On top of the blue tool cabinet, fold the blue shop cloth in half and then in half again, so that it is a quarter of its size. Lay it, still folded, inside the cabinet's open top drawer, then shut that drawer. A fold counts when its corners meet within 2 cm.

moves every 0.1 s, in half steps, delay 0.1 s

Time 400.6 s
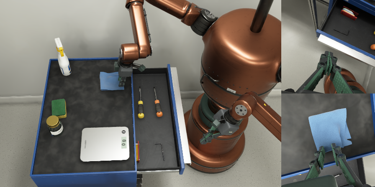C554 R482806495482597514490484598026e501716572 L578800407458590490477500597000e681768372

R506498520483502523527
R506500522483502525500
R507500518483504523511
R505504515486502518500
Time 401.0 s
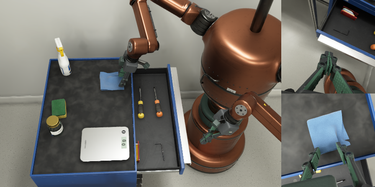C554 R482806498469595504493494600058e503719582 L578800407458590490477500597000e681768372

R504508511492502511500
hold
hold
hold
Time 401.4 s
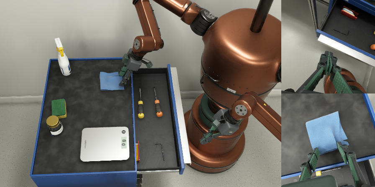C554 R483807500461592498495500600060e505721588 L578800407458590490476500597000e681768372

hold
R497502504494498501504e512488511
R497506505490496500500e521482527
R499508506486496499500e525484528
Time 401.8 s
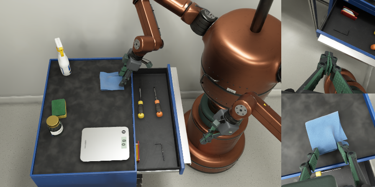C554 R483807500461592496495502600064e506721588 L578800407458590490477500597000e681768372

R501512504488498500500e520486523
R502512502e511490508
R502510500500500500500e501488496
R502506500506500499500e493486482
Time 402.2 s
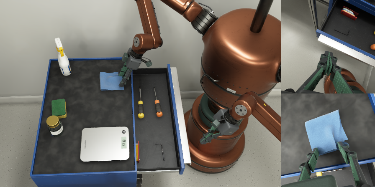C554 R482809501461592490493508599064e509718592 L578800407458590490476500597000e681768372

R500508498510500500500e488486471
R500508498510500500500
R500508498510500500500
hold
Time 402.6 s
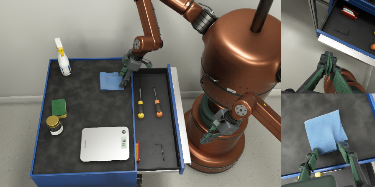C554 R483809501461592495493502600064e508716588 L579800407458590490476500597000e681768372

hold
hold
R502506502498500500500
R502506502496500499500e499520514
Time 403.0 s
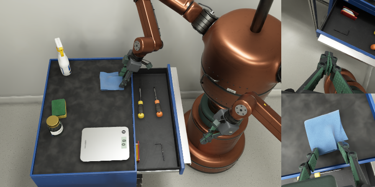C554 R483809500460592497493501600064e507714586 L579800407458590490477500597000e681768372

hold
hold
hold
hold
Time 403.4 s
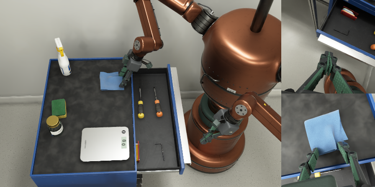C554 R483809501460592495493502600064e507716587 L579800407458590490476500597000e681768372

R500506502498500498497
R500506502500500498506
R499508504
R499508506500498500514e500514510
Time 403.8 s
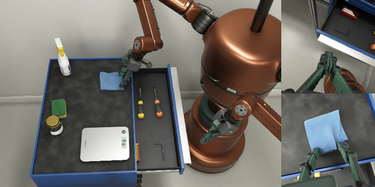C554 R483810501461592496492502600065e507717587 L579800407458590490476500597000e681768372

R498508510500496500500e502518519
R498506512500496500508e502522519
R497508514500496498500
R498508512502496498508
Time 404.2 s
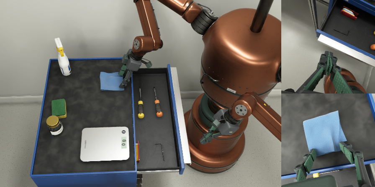C554 R482810502461592495491502600083e507719589 L579800407458590490477500597000e681768372

R496506511502494500500
R496506509
R498506508
R499506506
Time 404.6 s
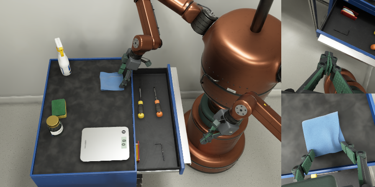C554 R482810503461592494488502599089e508721592 L579800407458590490477500597000e681768372

hold
hold
R499500504502500498500
R500492502504500499494e496506499
R500478500e498504500
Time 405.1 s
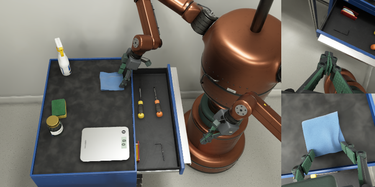C554 R481810503461592494487502599089e508721593 L579800407458590490476500597000e681768372

R503468496502500500490e502498502
R504460493500500500490
R504462489500500500489
R502470488
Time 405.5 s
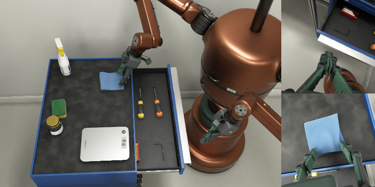C554 R482806503461592495487500599075e508721593 L578800407458590490477500597000e681768372

R502478490
hold
hold
hold
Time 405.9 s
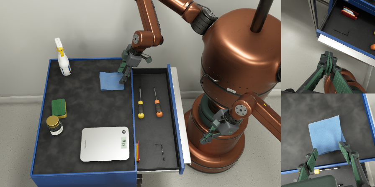C554 R482802501461592495487500599070e508720592 L578800407458590490476500597000e681768372

hold
R500498500507474497494
R500498500514448493488
R500498500519430490500
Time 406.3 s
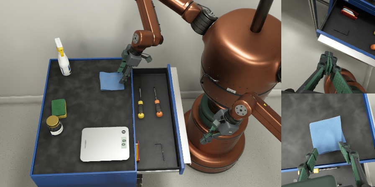C554 R482801501462592494480498598066e508720592 L578800407458590490476500597000e681768372

R500498500519424490489
R500498500519424490500
R500498500520424490492
R500498500520422490500
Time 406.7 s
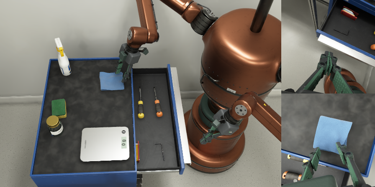C554 R482801501472595490439491579051e510721596 L578800407458590490476500597000e681768372

R498498500520422490491
R500498500521422488500
R500500500521424488492
R500498500520424490500e491482476
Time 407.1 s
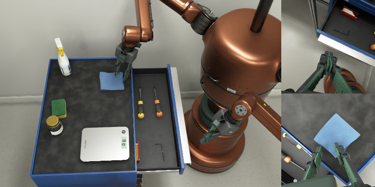C554 R482801501483598491410488542039e509721595 L578800407458590490476500597000e681768372

R500500502519424490494
R500500502516432491500
R500504502514444493500
R498512500509464496500
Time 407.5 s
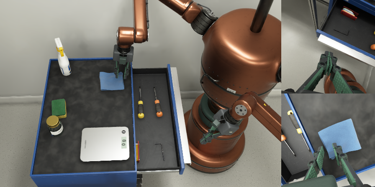C554 R482801502491600496400491499030e508718590 L578800407458590490476500597000e681768372

R498522502
R500520502
hold
R502502500500500500500
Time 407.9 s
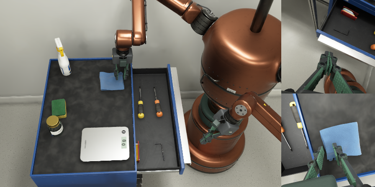C554 R481804502493600499401493487030e507718588 L578800407458590490477500597000e681768372

hold
hold
hold
R500512500
R500522500
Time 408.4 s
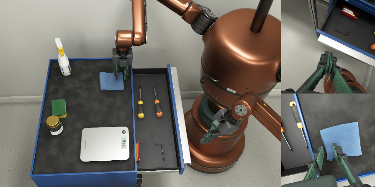C554 R481804502493600499401493487030e507718587 L578800407458590490476500597000e681768372

R502528500
R500524500
R500520500500498500500
R500516500
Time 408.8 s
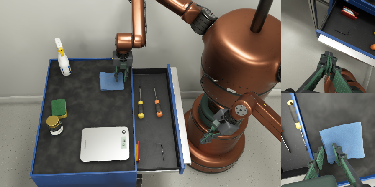C554 R481809502493600499401493487030e506718587 L578800407458590490476500597000e681768372

hold
R502504500
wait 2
R500506500
R500508500500500500496
hold
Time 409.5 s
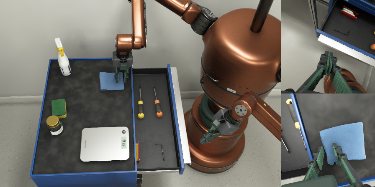C554 R481810502493600499401493486030e506718586 L579800407458590490476500597000e681768372

R498508500500500500491
R494508501
R494508501500500500494
R494508501
